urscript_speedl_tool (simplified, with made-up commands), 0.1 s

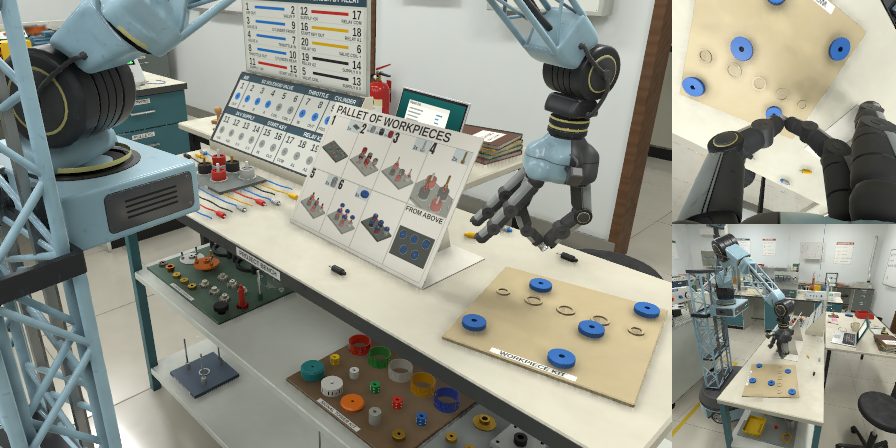R 350 430 914, -6 100 1, -98 -6 17, 0, tips 0 -13 175, 30 105 172, 0 11 177, -30 111 169. Base. Camera 566, 0 41 91, 100 1 0

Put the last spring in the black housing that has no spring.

speedl(in_tool([0.031, 0.320, 0.013, -0.04, 0.02, -0.04]), a=5)
rq_move(255)
set_thumb([0.000, 0.011, 0.007])
set_index([0.000, 0.000, 0.000])
set_middle([0.000, 0.000, 0.000])
set_ring([0.000, 0.000, 0.000])
set_base([0.000, 0.000, 0.00])
